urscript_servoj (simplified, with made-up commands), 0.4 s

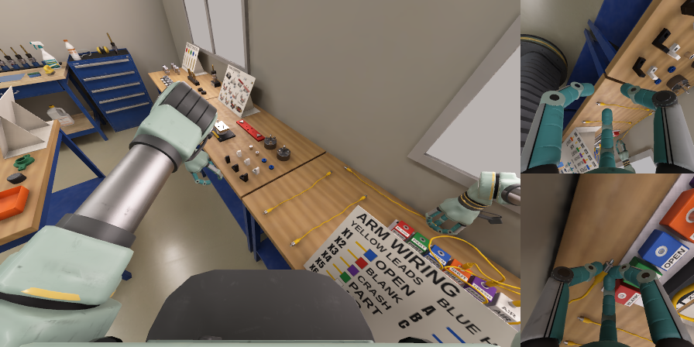R joints 79 68 -113 50 -90 72 15, 424 -669 69, 0 0 -100, -54 84 0, 6, tips 0 -16 146, 6 7 143, -5 7 142. L joints 103 -16 137 78 65 79 -76, 600 192 155, 13 -39 -91, 99 13 9, 45, tips 0 31 146, 26 -15 147, -26 -15 147. Torso joints 499. Base. Head 0 46. Camera 107 -3 685, 69 0 -72, 0 -100 0
right: servoj([1.3727, 1.1856, -1.9733, 0.8685, -1.5777, 1.2641, 0.2614])
right: rq_move(244)
right: set_thumb([0.000, -0.016, 0.146])
right: set_index([0.006, 0.007, 0.143])
right: set_middle([-0.005, 0.007, 0.142])
left: servoj([1.7973, -0.2786, 2.3878, 1.3697, 1.1333, 1.3794, -1.3328])
left: rq_move(174)
left: set_thumb([0.000, 0.031, 0.146])
left: set_index([0.026, -0.015, 0.147])
left: set_middle([-0.026, -0.015, 0.147])
set_torso([0.499])
set_base([0.000, 0.000, 0.0000])
set_head([0.0015, 0.8001])

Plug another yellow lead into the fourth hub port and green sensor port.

right: servoj([1.3829, 1.1890, -1.9756, 0.8756, -1.5851, 1.2721, 0.2634])
right: rq_move(243)
right: set_thumb([0.000, 0.006, 0.134])
right: set_index([-0.012, -0.007, 0.128])
right: set_middle([0.013, -0.007, 0.127])
left: set_index([0.027, -0.015, 0.147])
set_base([0.000, 0.000, 0.0003])
